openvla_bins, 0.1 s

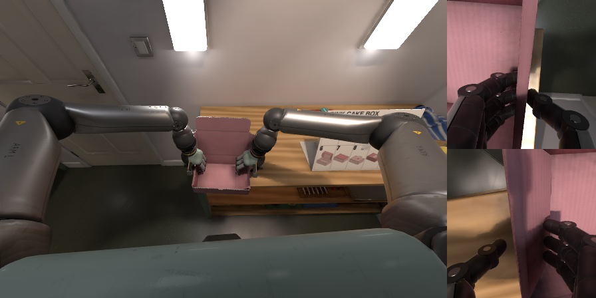R 110 98 708, -15 57 80, -99 -13 -9, 46, tips 0 -28 145, 23 35 147, 0 35 146, -23 34 147. L -126 93 721, 7 59 81, -100 0 9, 4, tips 0 12 144, 23 -9 146, 0 -10 146, -23 -9 146. Base. Head -4 54. Camera 1501, 0 -59 -81

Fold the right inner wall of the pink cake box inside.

128 128 128 128 122 132 83 128 128 128 128 128 128 128 128 128 128 128 128 128 128 128 128 128 128 0 128 128 128 128 128 128 128 128 128 128 128 128 128 128 128 128 128
